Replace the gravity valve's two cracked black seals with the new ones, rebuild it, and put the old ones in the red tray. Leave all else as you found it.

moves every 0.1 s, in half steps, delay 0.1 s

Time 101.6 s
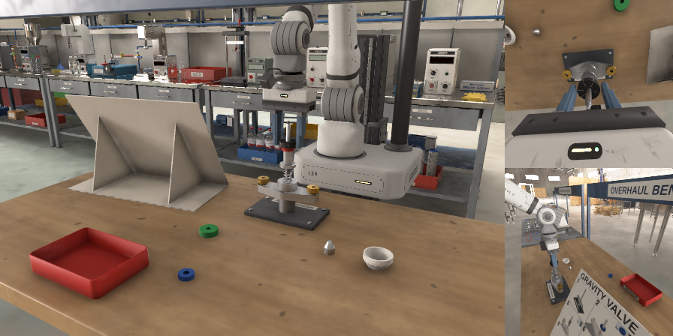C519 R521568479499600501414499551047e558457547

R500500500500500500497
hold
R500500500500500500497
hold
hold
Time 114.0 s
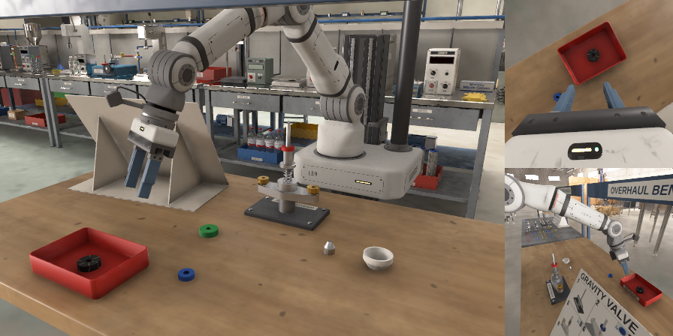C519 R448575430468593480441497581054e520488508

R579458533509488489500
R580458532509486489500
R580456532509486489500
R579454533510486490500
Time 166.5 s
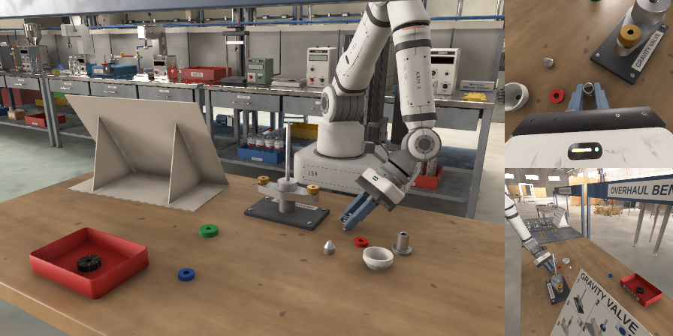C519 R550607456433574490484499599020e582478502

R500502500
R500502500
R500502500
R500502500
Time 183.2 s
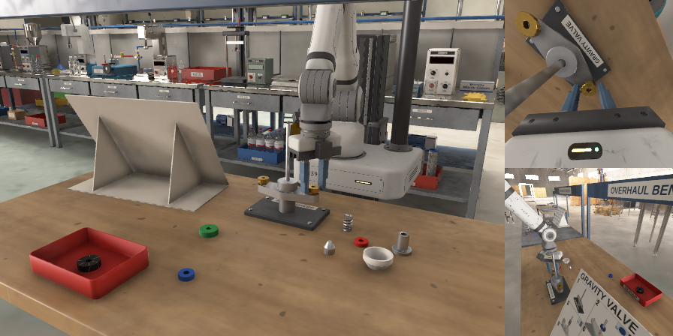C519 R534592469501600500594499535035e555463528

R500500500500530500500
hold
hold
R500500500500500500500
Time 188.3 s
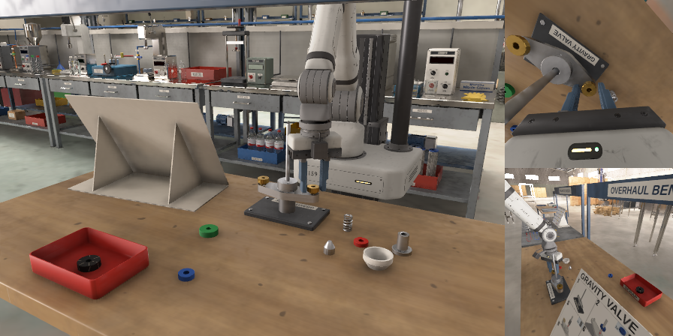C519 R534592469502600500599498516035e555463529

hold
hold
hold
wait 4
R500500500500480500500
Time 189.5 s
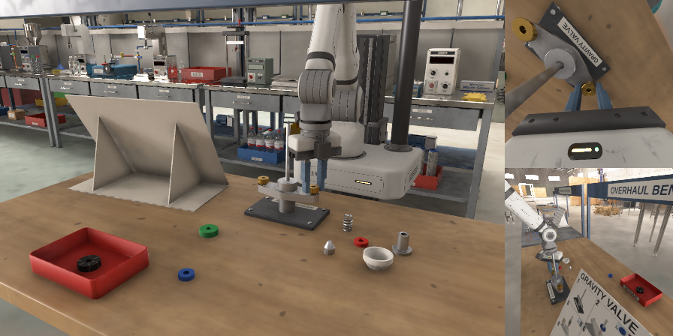C519 R534592469502600500590498543027e555463528

R500498500500404500500
R500498500500404500500
R500498500500404500500
R500496500500404500500
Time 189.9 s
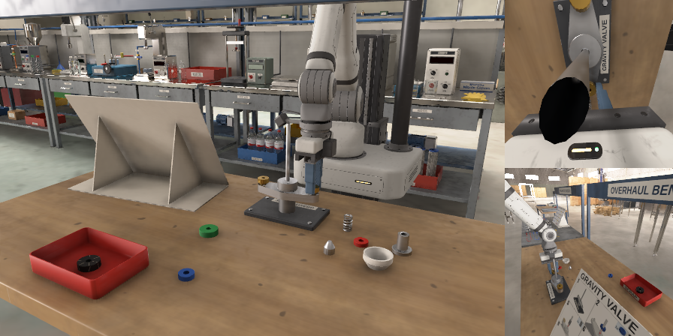C519 R535592469501600501543498590027e555463528

R500496500500408500500
R500496500500424500500
R500496500500444500500
R499496498500468500500
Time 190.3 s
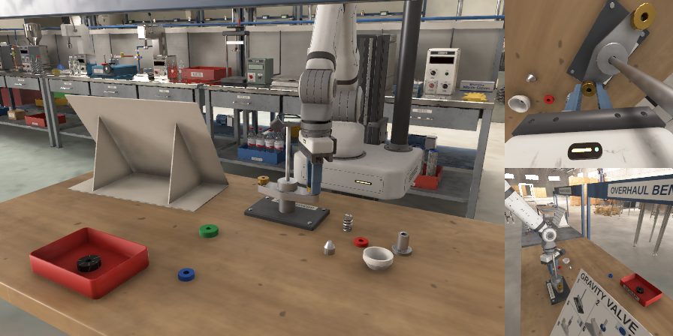C519 R535592470500600502480498598027e555463529

hold
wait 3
R500500500500500500500
hold
hold
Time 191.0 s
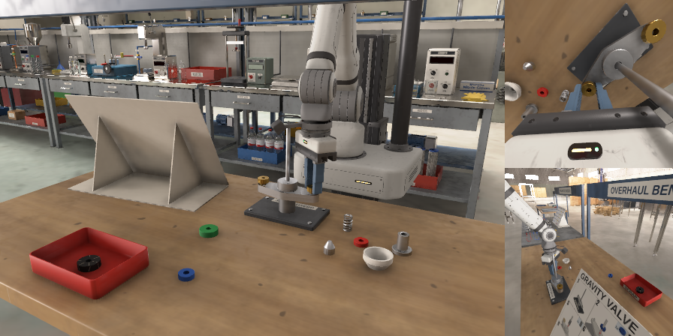C519 R535592470500600502466498594027e555463528

hold
R500500500500500500515
R500500500500500500508
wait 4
R500498500500520500500
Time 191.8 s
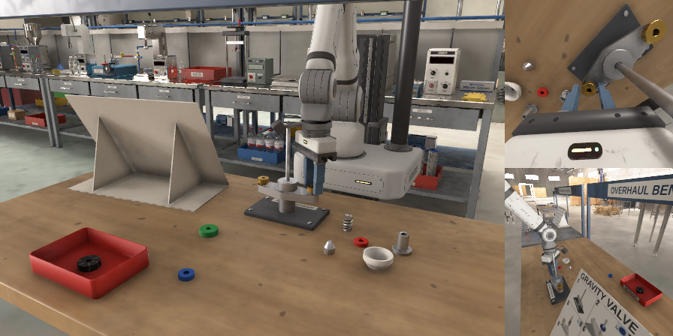C519 R535592470500600502466498594035e555463528

R500496500500544500500
R500498500500568500500
R500500500500586500500
R500500500500594500500
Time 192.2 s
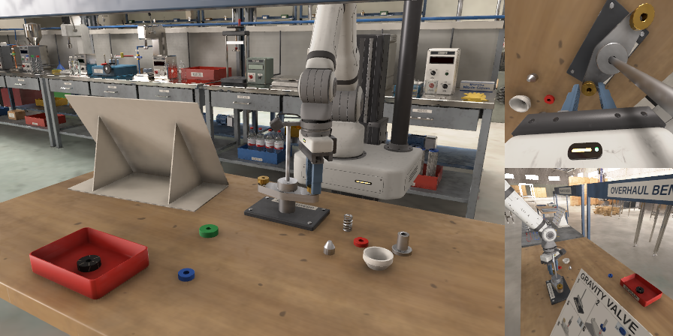C519 R535592470500600502494498600035e555463529

R500500500500596500500
R500500500498596501500
R500500500498596501500
R500500500500596500500
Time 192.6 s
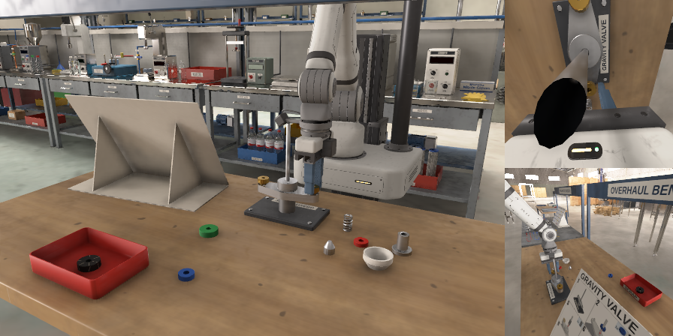C519 R535592469501600501559498581035e555463529

R500500500500594500500
R500502500500576500500
R501500502500556500500
R500500500500530500500
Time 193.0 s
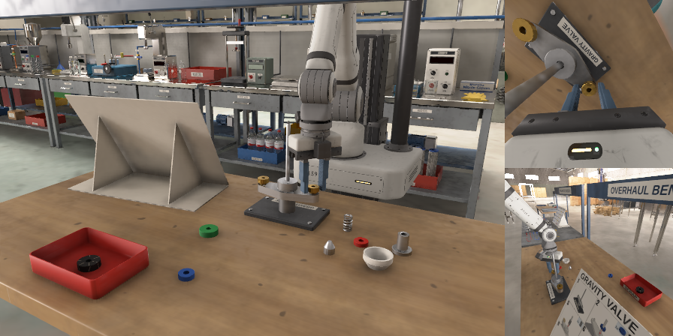C519 R534592469501600500595499530035e555463529

hold
R500500500
R500500500500500500500
R500498500500500500466
hold
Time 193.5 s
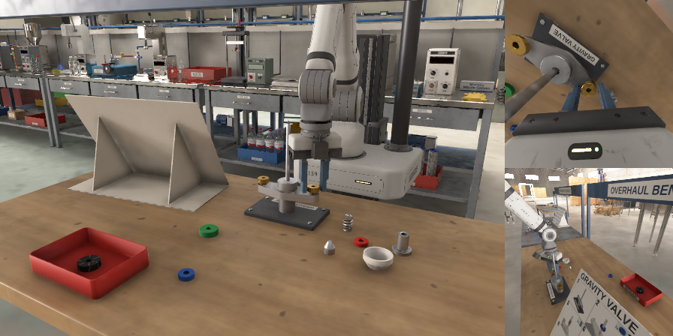C519 R534592469501600500599499517035e555463528

hold
hold
hold
hold
R501500502500482500500
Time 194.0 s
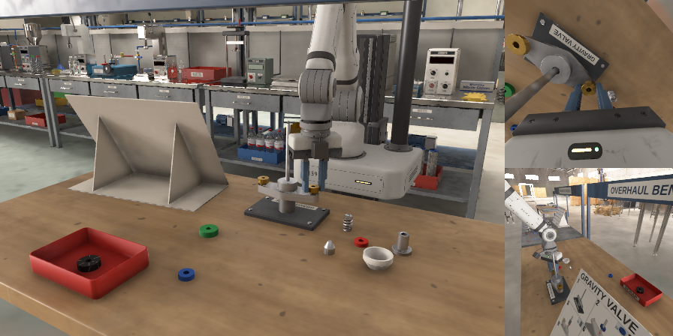C519 R534592469501600500599499517027e555463528

R501500502500458500500
R501500502500432500500
R500500500500414500500
R500500500500406500500
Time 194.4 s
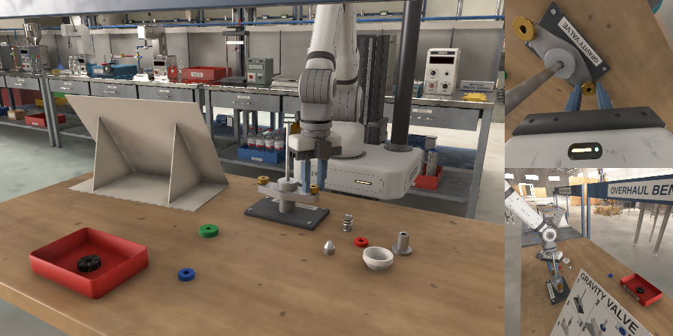C519 R534592469501600500590499543027e555463529

R498498501500404500500
R498498501500404500500
R498498501500404500500
R498498501500404500500
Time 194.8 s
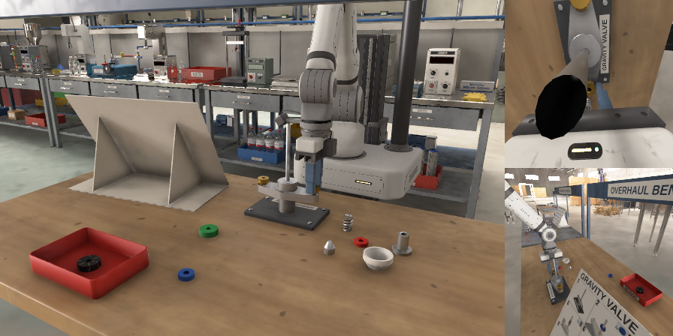C519 R535592469501600501543499590027e555463529

R498498501500408500500
R500498500500424500500
R500498500500444500500
R499498498500468500500
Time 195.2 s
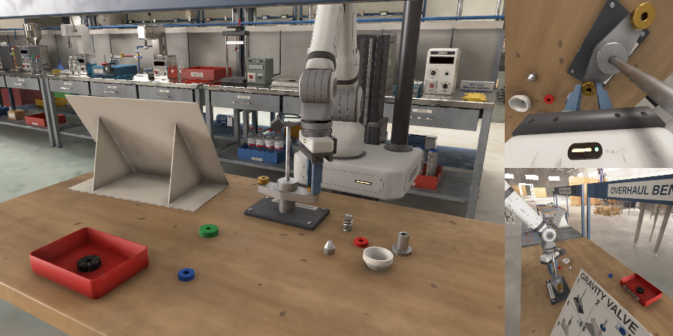C519 R535592470500600501480499598027e555463529

hold
hold
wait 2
R499498498500500500515
R499498498500500500508
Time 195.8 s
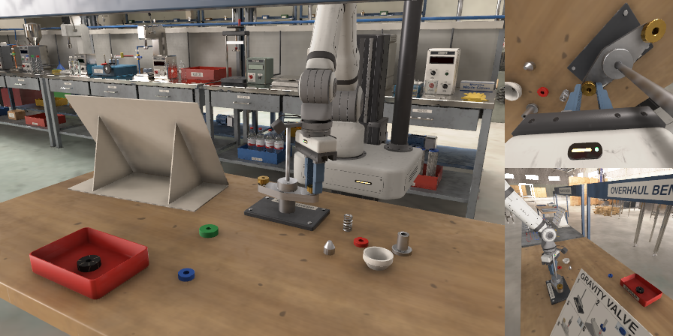C519 R535592470500600501466499594027e555463529

hold
hold
hold
hold
R501500502500520500500
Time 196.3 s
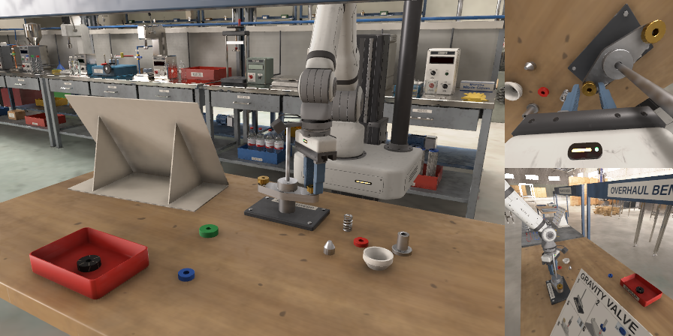C519 R535592470500600501466499594035e555463529

R501500502500542500500
R500500500500568500500
R500500500500586500500
R500500500500594500500
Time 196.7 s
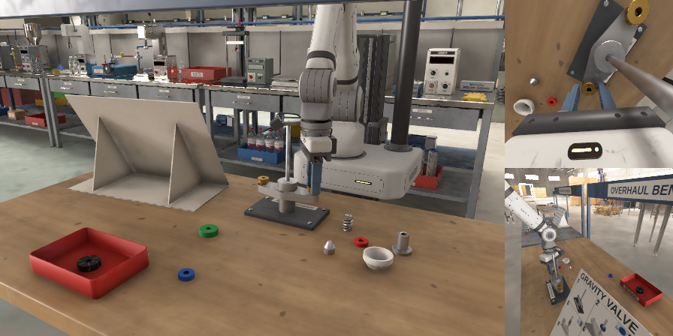C519 R535592470500600501502499600035e555463529

R500500500500596500500
R500500500500596500500
R500500500500596500500
R498500501500596500500
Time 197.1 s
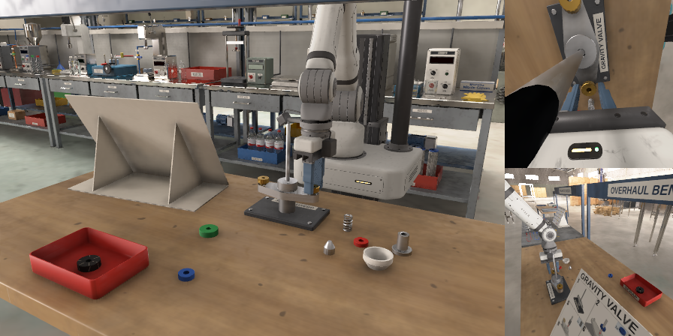C519 R535592469501600501558498581035e555463529

R498500501500594500500
R500500500500578500500
R500500500500556500500
R500500500500530500500
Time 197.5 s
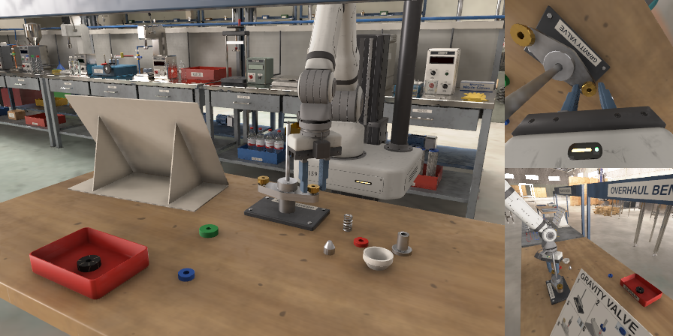C519 R534592469502600500597498525035e555463529

hold
hold
R500500500500500500465
hold
hold
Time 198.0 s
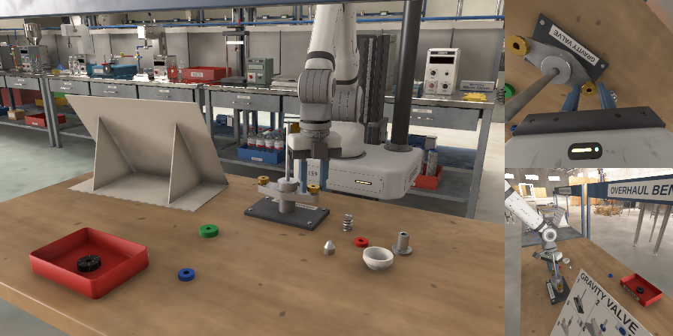C519 R534592469502600500599498516035e555463529

hold
R500500500
hold
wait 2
R500500500498480501500
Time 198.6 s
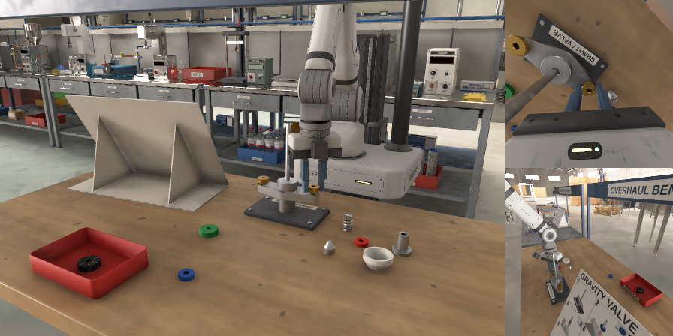C519 R534592469502600500599498516026e555463528

R500498500498458501500
R500498500500432500500
R500498500500414500500
R500498500500406500500
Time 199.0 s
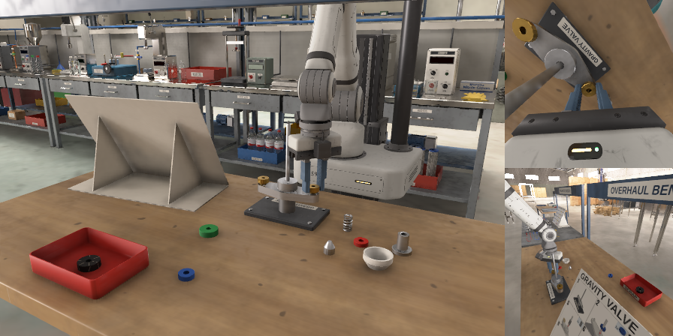C519 R534592469502600500590498543026e555463529

R500498500500404500500
R500498500500404500500
R500498500500404500500
R500496500500404500500
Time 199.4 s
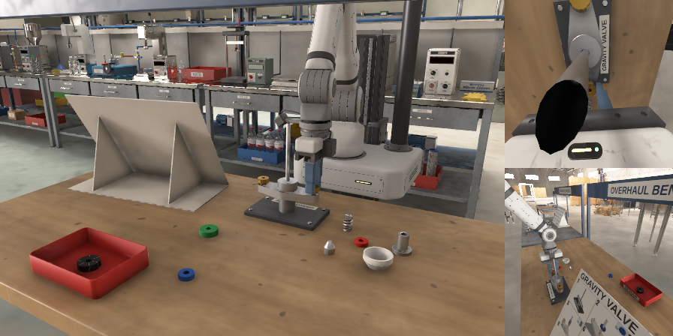C519 R535592469501600501543498590026e555463529

R500496500500406500500
R500496500500422500500
R500496500500444500500
R500496500500470500500
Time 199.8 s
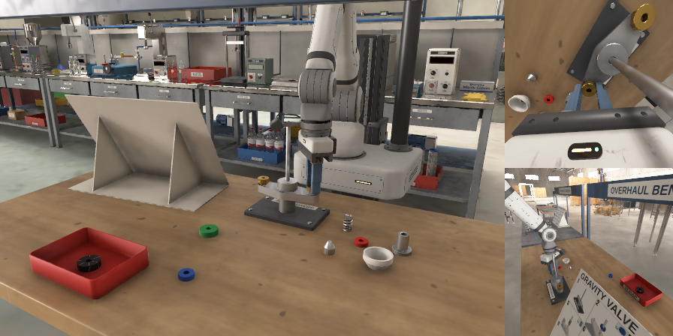C519 R535592470500600502480498598026e555463529

hold
hold
hold
hold
R500496500500500500515
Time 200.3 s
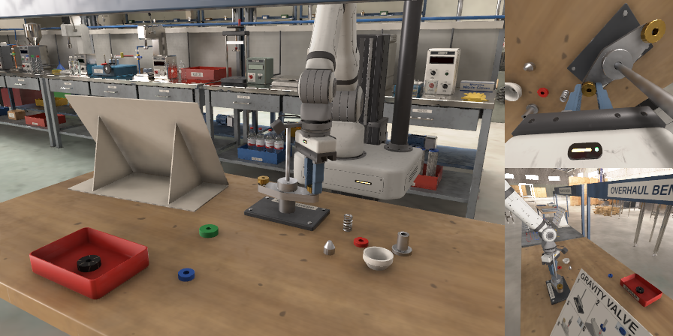C519 R535592470500600502467498594026e555463529

R500496500500500500509
hold
hold
hold
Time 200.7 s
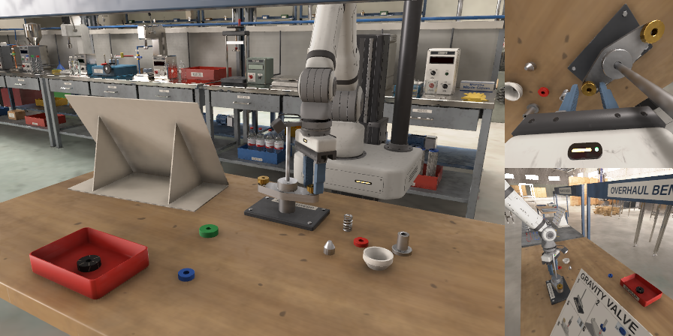C519 R535592470500600502467498594036e555463529

hold
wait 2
R500500500500520500500
R500500500500542500500
R500500500500566500500
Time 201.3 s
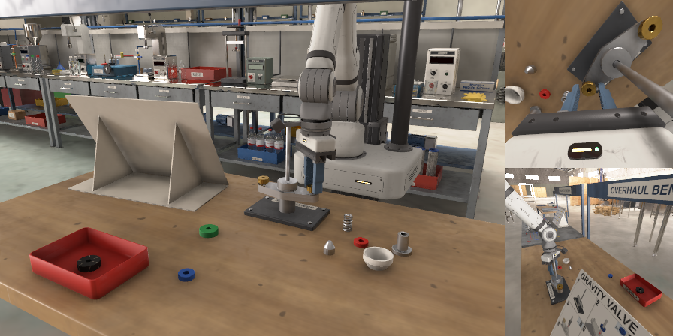C519 R535592470500600502476498597035e555463529

R500500500500584500500
R500500500500594500500
R501500502500596500500
R500500500500596500500
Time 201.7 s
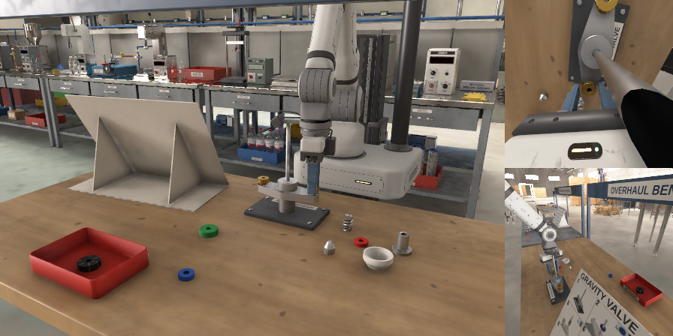C519 R535592469501600501535498594035e555463529

R500500500500596500500
R500500500500596500500
R500500500498594501500
R500500500498578501500
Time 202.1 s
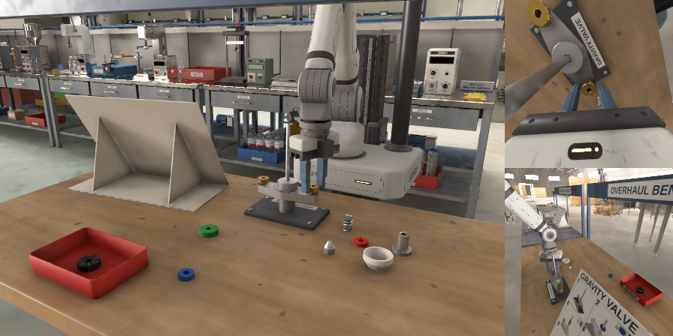C519 R534592469502600500587498549035e555463529

R500500500500556500500
R500500500500530500500
hold
hold
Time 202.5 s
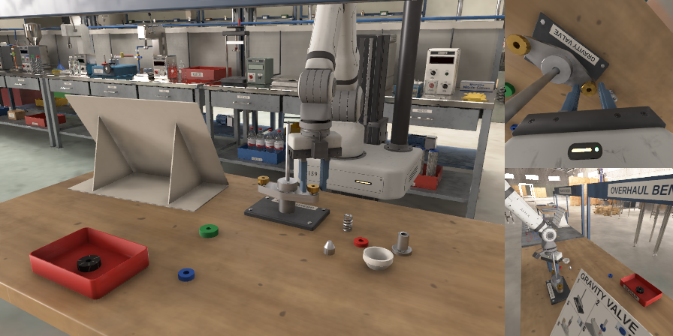C519 R534592469501600499599499516035e555463529

hold
R500500500500500500465
hold
hold
hold
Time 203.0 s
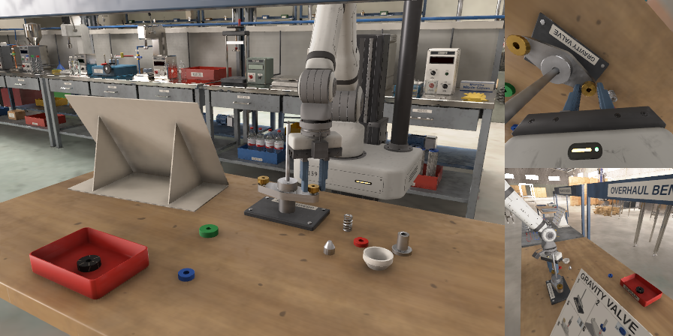C519 R534592469501600499599499516027e555463529

hold
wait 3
R500500500500480500500
R500500500500458500500
R500500500500434500500
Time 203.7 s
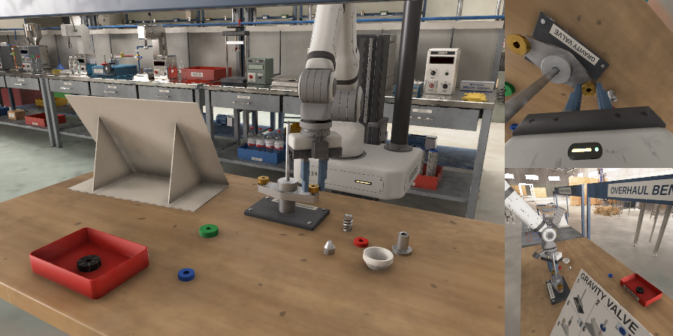C519 R534592469501600499598499517027e555463529

R500498500500416500500
R500498500500406500500
R500498500500404500500
R500498500501402502500
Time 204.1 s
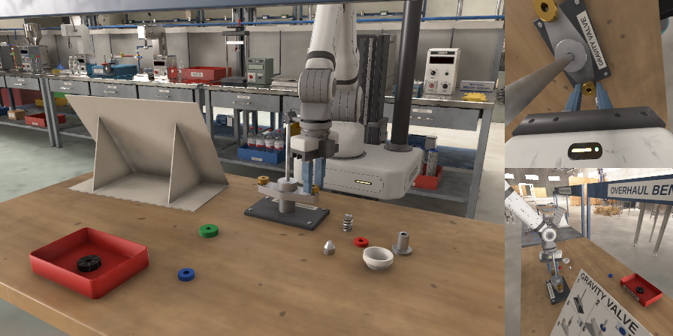C519 R535592469501600500571499570027e555463529

R500498500501402502500
R500498500500404500500
R500496500500408500500
R500496500500424500500
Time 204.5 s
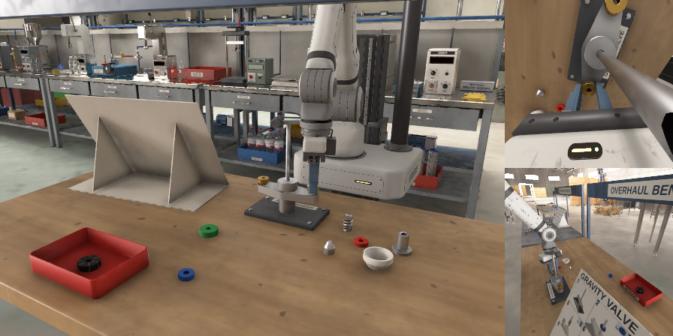C519 R535592470500600501509499600027e555463529

R500496500500444500500
R500496500500468500500
hold
hold
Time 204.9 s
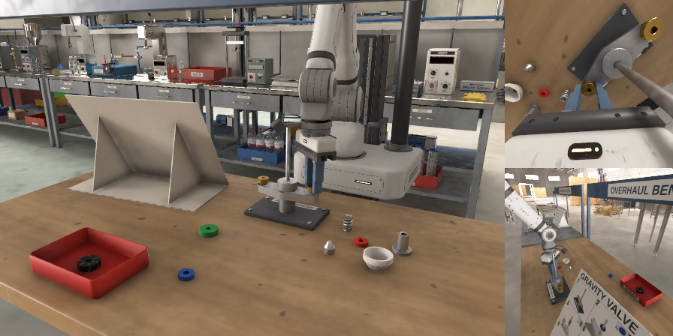C519 R535592470500600501467499594027e555463529

hold
hold
R500500500
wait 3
R500500500500500500514
R500500500500500500508
hold
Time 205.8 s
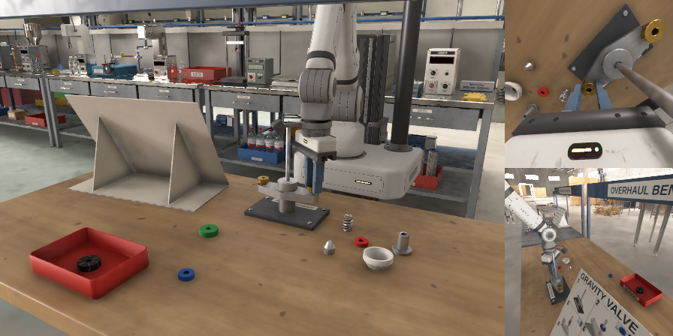C519 R535592470500600501467499594027e555463529

hold
hold
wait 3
R500498500500520500500
R500496500500542500500
